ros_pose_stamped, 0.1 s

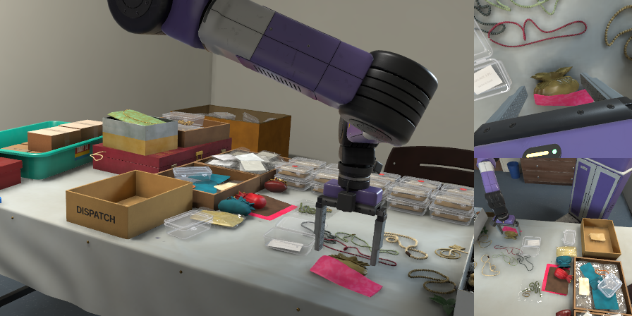R 718 70 43, 0 0 -100, 70 -72 0, 110. Camera 212 -855 474, 26 94 -23, 97 -26 5
pose: {position: {x: 0.7181, y: 0.0703, z: 0.0425}, orientation: {x: -0.926, y: -0.376, z: 0.002, w: 0.002}}
gripper: {position: 0.1099}

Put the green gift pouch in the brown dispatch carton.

pose: {position: {x: 0.7168, y: 0.0682, z: 0.0253}, orientation: {x: -0.927, y: -0.375, z: 0.000, w: 0.002}}
